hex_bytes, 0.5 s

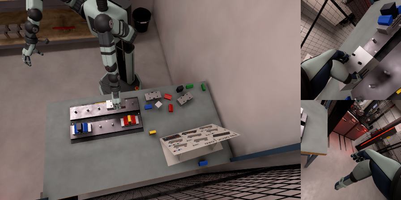R -642 951 687, 0 100 0, -56 0 -83, 81, tips 13 -10 103, 18 89 104, 3 90 105, -11 90 102. L -142 1080 456, -1 100 0, -16 0 99, 50, tips 13 -8 105, 18 -70 105, 3 -70 105, -11 -70 102. Base. Camera 2129, 7 91 41, 100 -8 0

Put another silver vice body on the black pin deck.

7ED7FF802800800800000800800800800800800800800800800800800BEB97DA477FB7F47BD905800800800800800800800800800800800800800800800
